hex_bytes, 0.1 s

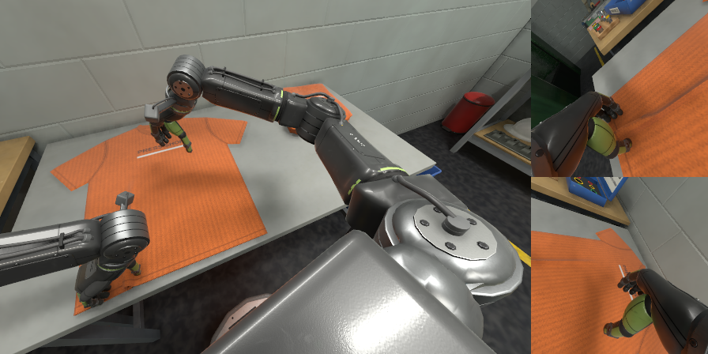R -260 365 426, 0 100 0, -94 0 35, 73, tips 15 3 125, 21 91 126, 4 90 125, -12 91 122, -27 92 108. L -342 503 110, -1 100 0, 93 1 37, 47, tips 15 -17 124, 21 -79 126, 4 -79 125, -12 -78 122, -28 -81 109. Base. Head -35 50. Camera 1319, 0 77 64, 100 0 0

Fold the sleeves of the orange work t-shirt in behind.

8008008008008008003D38008008008008008008008008008008008008008008008008008008008008006AC8008008008008008008007EC800800800800800800800800800800800800
